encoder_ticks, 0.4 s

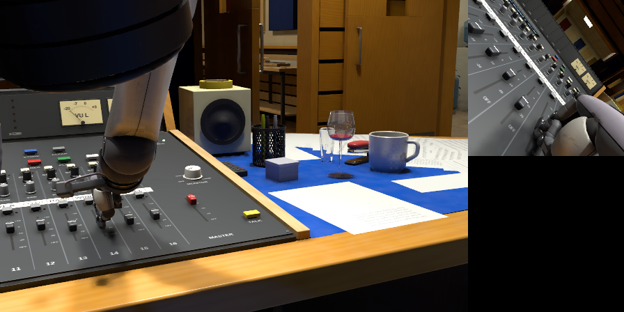R joints 110 -14 24 83 -19 21 -12, 544 160 819, 20 20 -96, 68 68 28, 0, tips 18 37 68, 15 40 104, 5 36 62, -9 34 55. Torso joints 755. Camera -170 -332 1092, 92 35 -20, 35 -94 -1
3300,1889,2326,2993,1837,2291,1916,0,18,37,68,15,40,104,5,36,62,-9,34,55,755

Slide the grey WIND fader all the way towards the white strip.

3225,1848,2343,2793,1823,2168,1926,0,18,38,68,14,40,105,5,36,63,-9,34,55,755
